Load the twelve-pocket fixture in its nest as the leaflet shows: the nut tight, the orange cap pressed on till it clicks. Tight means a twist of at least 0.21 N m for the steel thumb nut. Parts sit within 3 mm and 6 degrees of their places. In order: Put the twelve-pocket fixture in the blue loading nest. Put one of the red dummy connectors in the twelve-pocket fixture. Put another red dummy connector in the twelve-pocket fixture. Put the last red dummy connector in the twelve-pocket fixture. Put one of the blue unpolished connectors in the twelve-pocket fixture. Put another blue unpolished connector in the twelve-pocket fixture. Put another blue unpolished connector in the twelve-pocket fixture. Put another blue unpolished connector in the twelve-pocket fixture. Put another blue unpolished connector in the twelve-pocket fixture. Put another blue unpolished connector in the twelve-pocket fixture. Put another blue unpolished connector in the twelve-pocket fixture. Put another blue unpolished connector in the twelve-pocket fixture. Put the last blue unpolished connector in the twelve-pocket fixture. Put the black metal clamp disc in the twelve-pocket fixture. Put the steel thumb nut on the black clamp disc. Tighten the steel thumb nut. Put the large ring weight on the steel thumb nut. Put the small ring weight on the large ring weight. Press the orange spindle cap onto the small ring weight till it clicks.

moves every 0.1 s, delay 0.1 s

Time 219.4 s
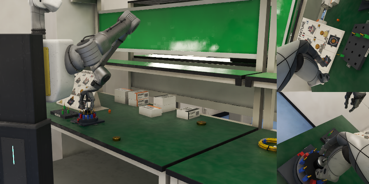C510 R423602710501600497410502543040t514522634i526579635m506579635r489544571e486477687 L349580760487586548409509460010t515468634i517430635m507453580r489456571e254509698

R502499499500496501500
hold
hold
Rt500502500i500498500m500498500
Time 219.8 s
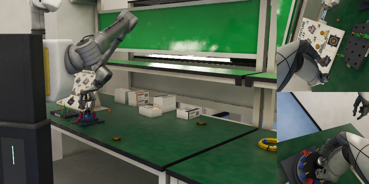C510 R423601710501600497405502531040t514522634i526579635m506579635r489544571e485476687 L349580760487586549409509460010t515468634i517430635m507453580r489456571e254509698

Rt501504500i500496500m500496500
R500499500
Rt501503500i500496500m500496500
Rt500503500i500496500m500496500
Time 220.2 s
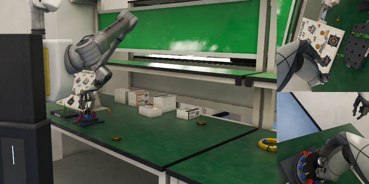C510 R423601710501600497405502531034t515526634i526576635m506576635r489544571e485476687 L349580761487586548409509460010t515468634i517430635m507453580r489456571e254509698

Rm500496500
Rt500503500i500496500m500496500
R501499498500502500500t500503500m500496500
R501499498500512500500t500503500i500496500m500496500
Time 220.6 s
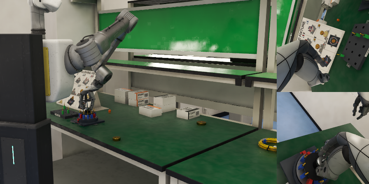C510 R423601710501600497405502531026t515529634i526571635m506571635r489544571e485476687 L349580761487586549409509460010t515468634i517430635m507453580r489456571e254509698

R500499499500523500500t500501500i500496500m500501500e519512495
R500500499500535501500i499501500m500499500
R501500498500543500500t501507499i499500500m500497499r500500499e553551485
R502500497500546500500t501512497i499497499m500495498r500500497
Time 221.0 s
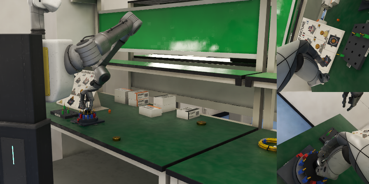C510 R423601711499600496419502559026t515528634i526569635m506570635r489544571e494482685 L349580761487586548409509460010t515468634i517430635m507453580r489456571e254509698

R501499498500547500500t501512498m500494498e520552500
R500499499501547500500t500508498i499494498m500491497r500500497
R499499499501547500500t500507498r500500497e482537520
R500500499501548500500t500508498r500500497e467525527
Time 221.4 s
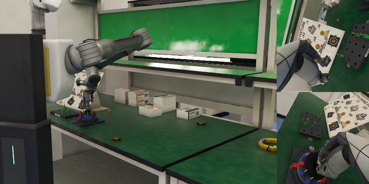C510 R424601711497600496474503597023t515532634i526570635m507571636r489544568e504503684 L349580760487586548409509460010t515468634i517430635m507453580r489456571e254509698

R500499499501548499500t500508498i499495499r500500497
R499499499501547499500t500509498m499493497r500501497
R499500499501547499500t500509498r500501497
R499500499501547499500t500509498r500501497e464517519
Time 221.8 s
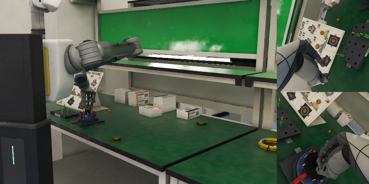C510 R425601710496600499542503591022t515531634i526569635m507570635r489544564e491514694 L349581761487586548409509460010t515468634i517430635m507453580r489456571e254509698

R499500499501547499500t500509498e458497519
R500500500500547499500t500509497r500501498e459482516 Le502500502
R500500500500547499500t500509497e463477512
R500500500500547500500t500509498r500502499e471481508
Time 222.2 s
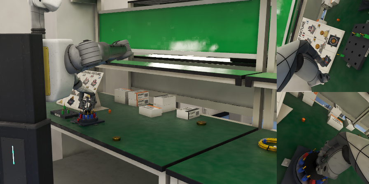C510 R425601710497600502590502543022t515531634i526569635m506569635r489545561e476515701 L349581761487586548409509460010t515468634i517430635m507453580r489456571e254508699

R500499500500547500500t500509498m501495499
R500499500500547500500t500509498
R501500500500547500500t500509497e501508500
R501500500500546501500t500509498
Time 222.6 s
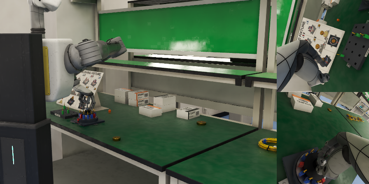C510 R425601709500600503597501475022t515531634i526569635m507569635r489547560e470514703 L349580760487586549409509460010t515468634i517430635m507453580r489456571e254508699

R500500500500546501500t500510498
R501500500500547501500t500510498
R502500500501547500500t500509498
R501500500501546500500t500509498e526514490
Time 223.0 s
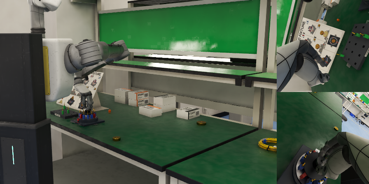C510 R424601708502600503559501419022t515531634i526569635m507569635r489547560e475518701 L349580760487586549409509460010t515468634i517430635m507453580r489456571e254508699

R502501500500547501500t500509498
R502501500500547501500t500509498
R502500499501547501500t500509498
R502500499501547501500t500509498
